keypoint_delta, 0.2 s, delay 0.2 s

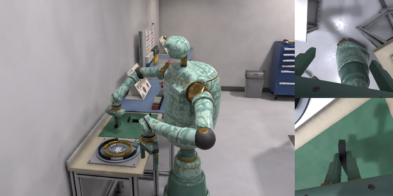R -242 876 1809, -1 100 0, -87 -1 50, 12. L -14 781 1178, 0 100 0, -52 0 86, 110. Base. Camera 1804, -1 35 94, 100 3 0

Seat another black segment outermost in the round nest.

R518500455493500516508500484 L500500500
